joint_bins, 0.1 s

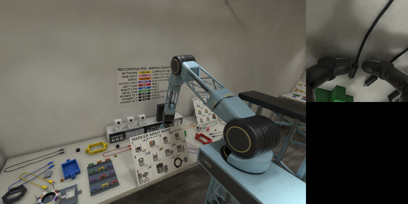R joints 92 64 -5 99 15 5 -48, -25 -691 809, -7 -20 -98, 50 -85 14, 14, tips 0 -20 158, 30 124 157, 0 18 160, -30 123 159. Torso joints 691. Base. Camera 591 241 1636, -42 -82 -39, -90 44 5

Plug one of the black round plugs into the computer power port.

128 129 128 127 128 128 128 24 128 128 128 128 128 128 128 128 128 128 128 128 128 128 128 128
